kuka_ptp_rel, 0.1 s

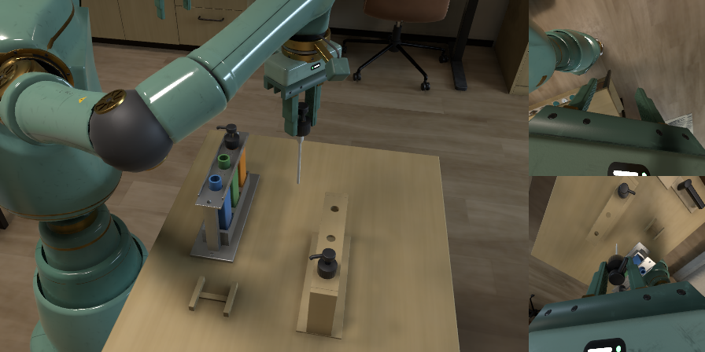R joints 128 59 -99 92 -124 135 48, 471 -361 334, 1 0 -100, -90 -44 -1, 31. L joints -20 134 47 129 158 -99 33, 331 236 293, -7 11 -99, 86 51 0, 68. Torso joints 331. Base. Camera 265 -966 776, 18 73 -66, 97 -24 0

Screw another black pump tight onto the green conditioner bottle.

R: PTP_REL {A1 0.66, A2 -0.10, A3 -0.61, A4 1.43, A5 1.45, A6 -0.92, A7 -8.65}
R: GRIP(20.9)
